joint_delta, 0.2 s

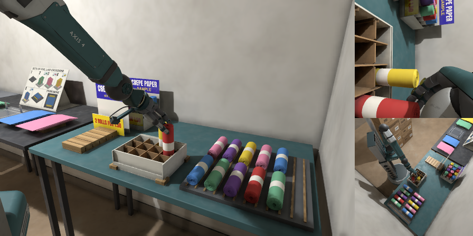R joints 66 13 124 -10 -54, 268 -512 148, -27 -59 -76, 90 -44 2, 33, tips 16 23 124, 22 70 125, 4 70 125. Torso joints 558. Base. Camera -407 -233 432, 85 -41 -32, -43 -90 0

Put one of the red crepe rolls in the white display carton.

R499506502492501485t501518496i499489497m501493497 B500500500
